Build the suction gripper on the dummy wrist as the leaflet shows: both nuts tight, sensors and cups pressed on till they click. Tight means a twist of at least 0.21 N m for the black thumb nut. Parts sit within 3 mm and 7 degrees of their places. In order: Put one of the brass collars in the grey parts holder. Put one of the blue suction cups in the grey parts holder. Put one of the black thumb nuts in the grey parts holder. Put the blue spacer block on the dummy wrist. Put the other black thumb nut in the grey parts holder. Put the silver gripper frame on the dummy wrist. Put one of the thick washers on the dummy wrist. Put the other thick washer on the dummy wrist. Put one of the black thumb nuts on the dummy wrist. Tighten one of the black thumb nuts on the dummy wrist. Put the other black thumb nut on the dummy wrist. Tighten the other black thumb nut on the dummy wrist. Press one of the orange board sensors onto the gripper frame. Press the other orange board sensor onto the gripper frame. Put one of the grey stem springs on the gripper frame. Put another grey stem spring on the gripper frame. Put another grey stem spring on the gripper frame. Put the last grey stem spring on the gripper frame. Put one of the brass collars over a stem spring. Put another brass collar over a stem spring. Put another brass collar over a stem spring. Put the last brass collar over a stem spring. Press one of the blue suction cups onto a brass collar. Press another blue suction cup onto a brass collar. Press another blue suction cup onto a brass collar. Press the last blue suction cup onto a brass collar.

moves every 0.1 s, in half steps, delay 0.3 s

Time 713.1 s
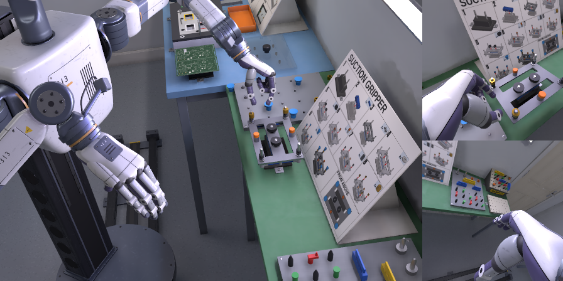C540 R449657401500600500589500454096t515488623i521606624m504606625r487607622l472604602e366648371 L519706536493589454400497510014t515473625i515433626m506457574r490460566l479461560e454650631

L580520581512462503500
L581520580512462503500
L581520580512462503500
L581522580513462502500
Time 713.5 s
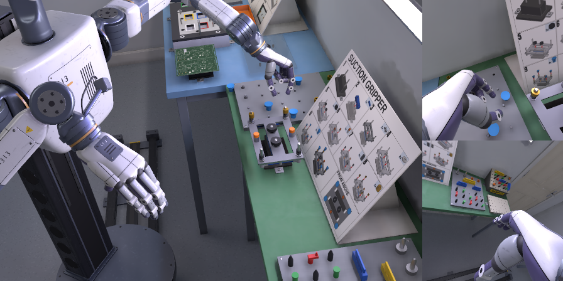C540 R449657401500600500589500454096t515488623i521606624m504606625r487607622l472604602e366648371 L535711553502592461402495483015t515474625i515432626m506457574r490460566l479461560e456651630

L580522581513462502500
L580520581512464503500e545506470
L582520582512462503500e548502465
L581520580512462503500
